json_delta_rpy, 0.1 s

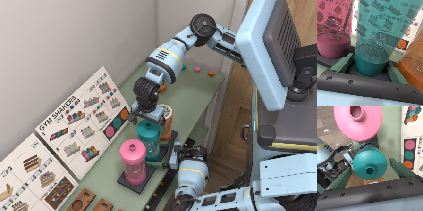R 464 -25 216, 0 0 -100, 96 -27 0, 110. L 450 -24 34, 97 -4 -23, -4 -100 1, 96. Base. Camera 281 651 1106, 14 -66 -74, -98 -20 0

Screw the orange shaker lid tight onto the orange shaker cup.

{"right": {"position": {"x": 1.4, "y": -8.9, "z": 17.2}, "rotation": {"roll": 0.0, "pitch": 0.0, "yaw": 3.8}}, "left": {"position": {"x": -10.2, "y": 0.3, "z": 2.4}}}
